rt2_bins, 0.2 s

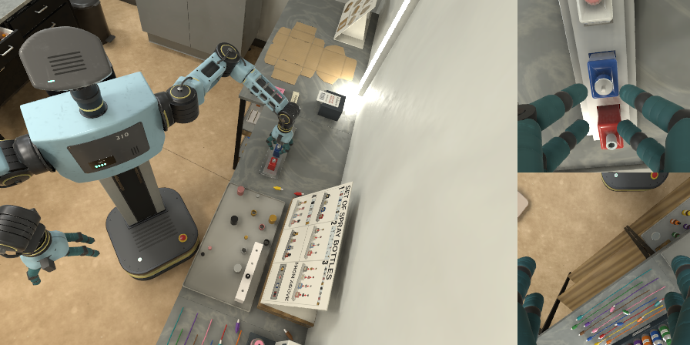R 357 -201 399, 0 0 -100, 0 100 0, 112, tips 19 -66 131, 19 66 131, -19 66 131, -19 -66 131. L 166 611 102, 0 0 -100, 84 54 0, 26, tips 18 21 131, 19 -21 131, -19 -21 131, -19 21 131. Base. Camera 711 15 1198, -37 35 -86, 51 85 13

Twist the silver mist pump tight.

0 128 128 128 128 128 128 0 128 128 128 128 128 128 128 128 128 128 128 128 131 133 128 129 128 214 195 128 128 128 128 128 128 128 128 128 128 128 128 128 128 128
